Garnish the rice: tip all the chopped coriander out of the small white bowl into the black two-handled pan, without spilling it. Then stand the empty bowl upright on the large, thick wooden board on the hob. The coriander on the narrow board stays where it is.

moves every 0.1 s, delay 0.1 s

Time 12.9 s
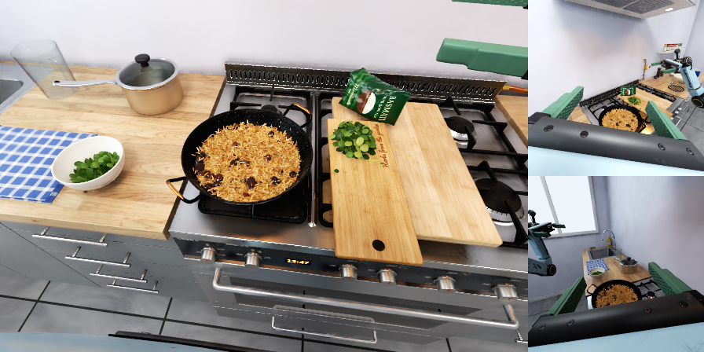C551 R554527329412507546545483588110e608585261 L430513301571506570567525430110e388585260

hold
L499504505499499500500
L497510513497497501496
L494519524495495502500
L491527533493493503492
L489533538492492504500
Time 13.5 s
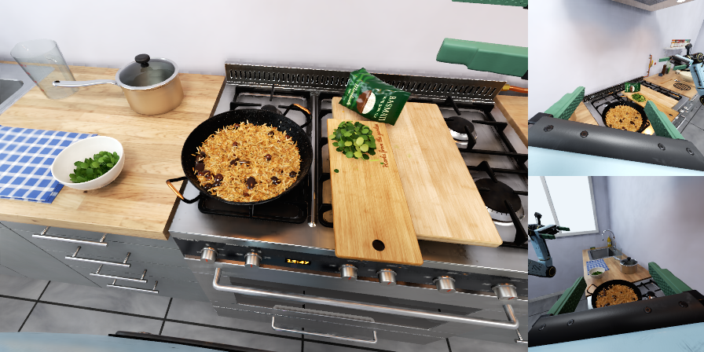C551 R554527329412507546545483588110e608585261 L428519309567512573570523432099e389586259

L488537540491490505489
L489541540490489505500
L489543538489489505485
L490545535488488505500
L490547532488487506485
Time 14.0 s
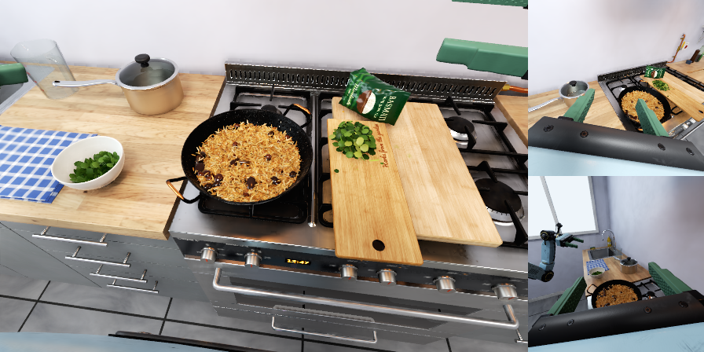C551 R554527329412507546545483588110e608585261 L423538328553529579578518441073e391591254

L491548527488487506500
L493549522487487506488
L495549516487486506500e504505495
L496549510487486506494e506506495
L498549504487487506500e507507494
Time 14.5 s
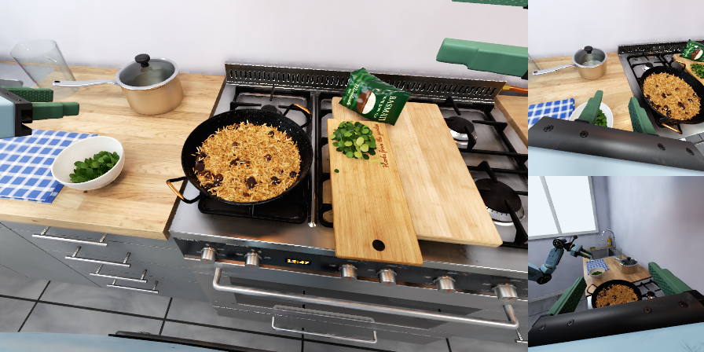C551 R554527329412507546545483588110e608585261 L418567343527554579590515459040e392592250

L499549499487487506500
L501547493488487506500
L503546487488488505500
L503539485490490504500
L503530486492492504500
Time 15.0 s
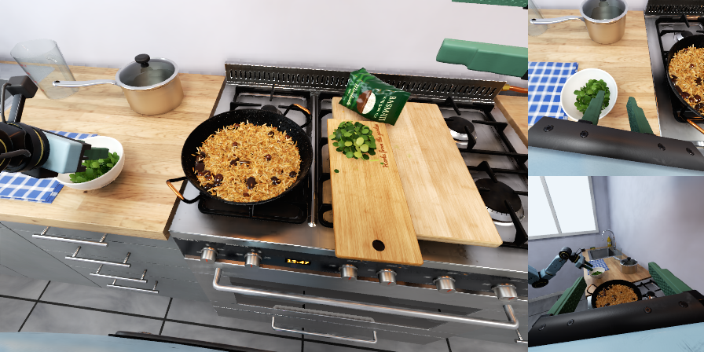C551 R554527329412507546545483588110e608585261 L418592340504573568596516477040e397596246

L503518491495495503500
L502508496497498501500
hold
hold
L500508507
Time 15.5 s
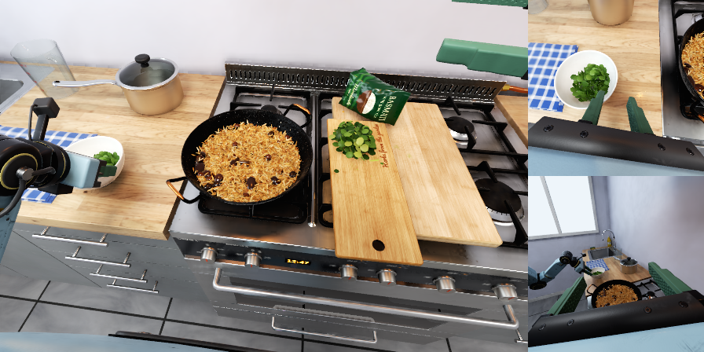C551 R554527329412507546545483588110e608585261 L419599336497577563597518482040e399598243

L500516515
L500522520
L500525522
L500523519
L499519516e509505505
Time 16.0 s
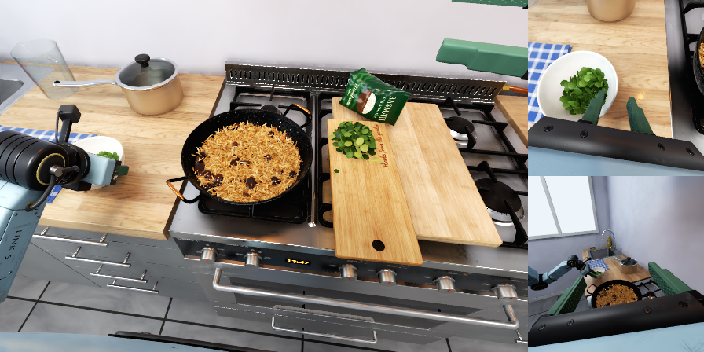C551 R554527329412507546545483588110e608585261 L419609346497578563597518482040e401599246

L499514512
L500511509
L500506504
hold
L500500500
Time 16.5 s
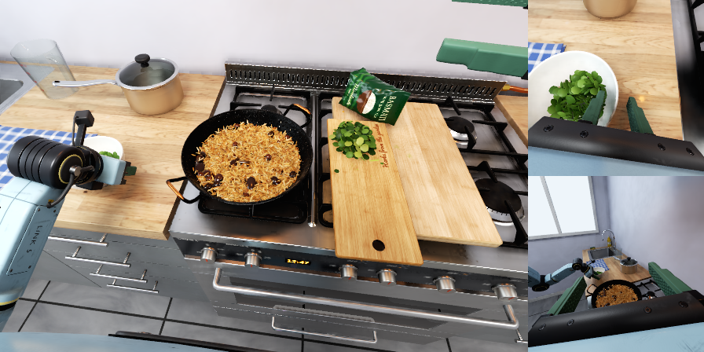C551 R554527329412507546545483588110e608585261 L419615350497577563597518482040e404601248

L500500500500500500460
hold
hold
hold
hold
hold
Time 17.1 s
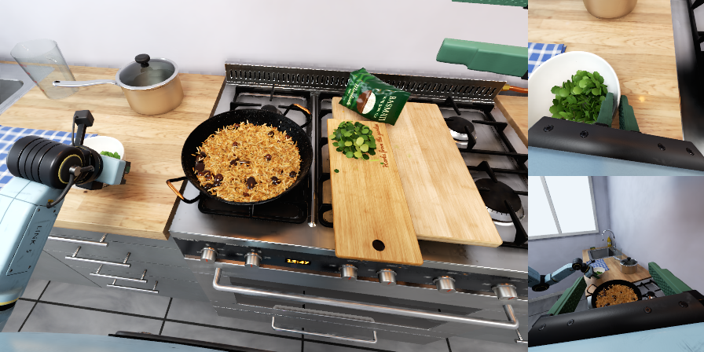C551 R554527329412507546545483588110e608585261 L419615350497577563597518482012e404601248

hold
L500500500500500500500
hold
hold
hold
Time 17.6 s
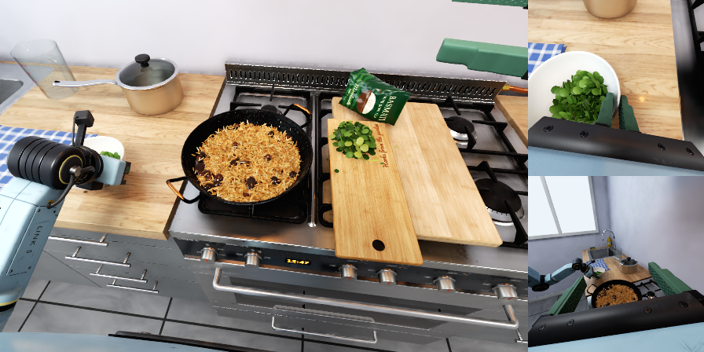C551 R554527329412507546545483588110e608585261 L419615350497577563597518482011e404601248

hold
hold
hold
hold
hold
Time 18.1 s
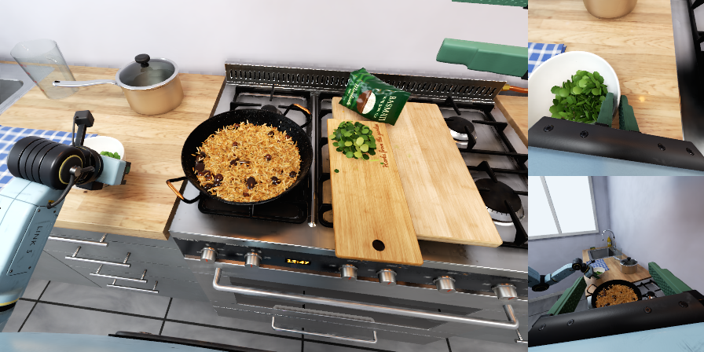C551 R554527329412507546545483588110e608585261 L419615350497577563597518482011e404601248

hold
hold
hold
hold
hold
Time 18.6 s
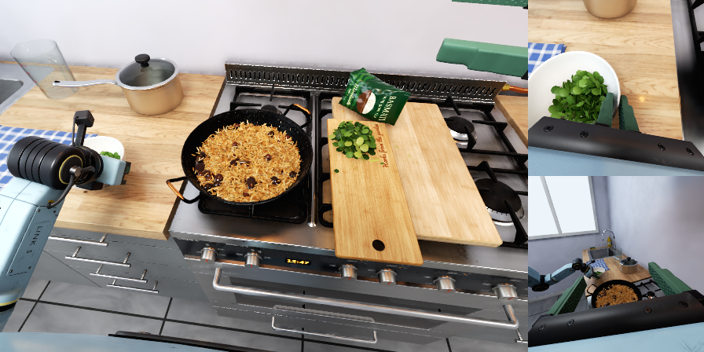C551 R554527329412507546545483588110e608585261 L419615350497577563597518482011e404601248

hold
L500499500
L500492500
L500482500
L502467501
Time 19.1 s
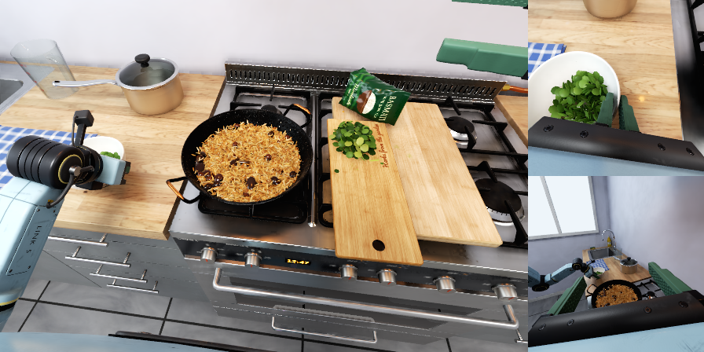C551 R554527329412507546545483588110e608585261 L419614350497578563597518482012e404600248

L506456499501502501500
L514451497501504501500e488486525
L523452496500505501500e479476529
L535461494500507501500e476470530
L545470491501508501500e480470529
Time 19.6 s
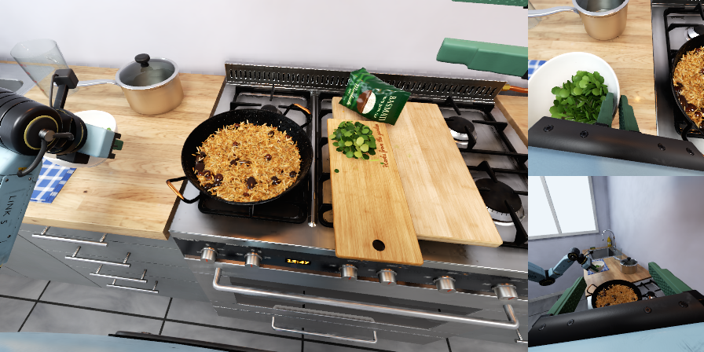C551 R554527329412507546545483588110e608585261 L425593349500577563596518478011e398593260

L551480489501510500500e487474529
L553486488500511500500e498481529
L554491488500512500500e507487529
L556493488501513500500e512489529
L556497487500513500500e518493528
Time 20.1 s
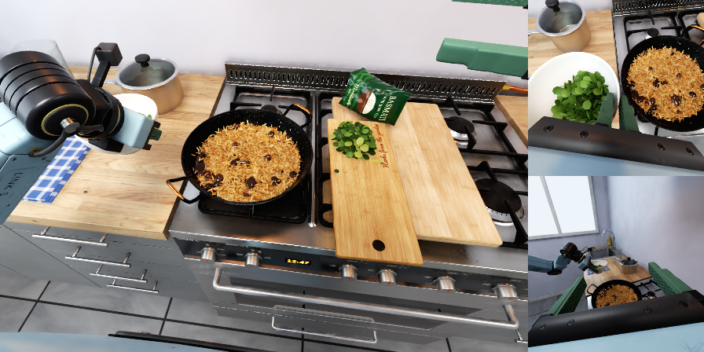C551 R554527329412507546545483588110e608585261 L449583344510577563591518464011e394582275

L556498487500513500500e523495528
L556499487501513501500e526496527
L556500488501513500500e528495527
L556500488499512499500e531495525
L555499489498510497500e536499521
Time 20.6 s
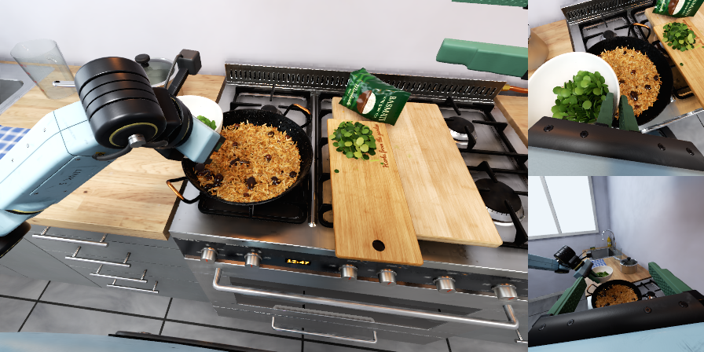C551 R554527329412507546545483588110e608585261 L482582337526577558579518441011e406579290

L556497490497508494500
L556496491494505492500
L552494492493502491500
L545493494493500491500
L532494496494499492500
